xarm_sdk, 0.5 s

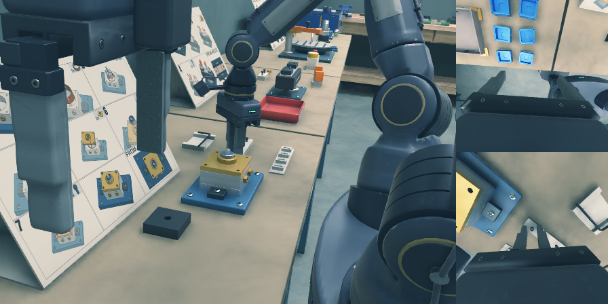R 392 -308 31, 0 0 -100, 71 -70 0, 20. L 303 385 283, 0 0 -100, 0 -100 0, 110. Base. Camera 167 624 402, 23 -90 -36, -96 -27 7
right.set_servo_cartesian([392.0, -307.9, 30.8, 179.8, 0.0, 45.2])
right.set_gripper_position(153)
left.set_servo_cartesian([303.1, 384.8, 283.4, -180.0, 0.1, 0.0])
left.set_gripper_position(850)
base.move(0.0, 0.0, 0.0)

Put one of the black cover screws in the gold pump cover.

right.set_servo_cartesian([392.2, -309.1, 31.4, 179.8, 0.0, 45.2])
right.set_gripper_position(0)
left.set_servo_cartesian([302.9, 384.9, 283.5, -180.0, 0.1, 0.0])
base.move(0.2, 0.2, 0.0)
